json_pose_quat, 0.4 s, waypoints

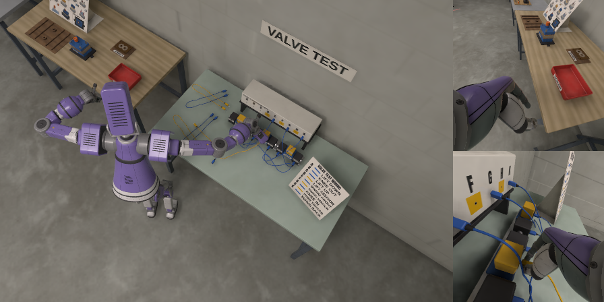R 320 -765 110, 26 -2 -96, -58 -80 -14, 0, tips 12 37 124, 17 59 126, 7 45 63, -10 43 56. L 420 299 243, 30 -54 -79, -38 -82 42, 13, tips 15 -27 124, 15 -67 125, 7 -43 74, -10 -40 66. Base. Camera -732 -589 2198, 41 2 -91, 11 -99 2
{"right": {"position": [0.320, -0.765, 0.110], "rotation": [0.031, -0.940, 0.315, -0.130], "gripper": 0.000, "thumb": [0.012, 0.037, 0.124], "index": [0.017, 0.059, 0.126], "middle": [0.007, 0.045, 0.063], "ring": [-0.010, 0.043, 0.056]}, "left": {"position": [0.420, 0.299, 0.243], "rotation": [0.259, 0.933, -0.150, 0.200], "gripper": 0.013, "thumb": [0.015, -0.027, 0.124], "index": [0.015, -0.067, 0.125], "middle": [0.007, -0.043, 0.074], "ring": [-0.010, -0.040, 0.066]}, "base": [0.000, 0.000, 0.000]}

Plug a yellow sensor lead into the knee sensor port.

{"right": {"position": [0.312, -0.759, 0.114], "rotation": [0.033, -0.940, 0.314, -0.128], "thumb": [0.018, 0.060, 0.114], "index": [0.020, 0.033, 0.114]}, "left": {"position": [0.420, 0.300, 0.244], "rotation": [0.259, 0.933, -0.150, 0.201], "middle": [0.006, -0.044, 0.074]}}
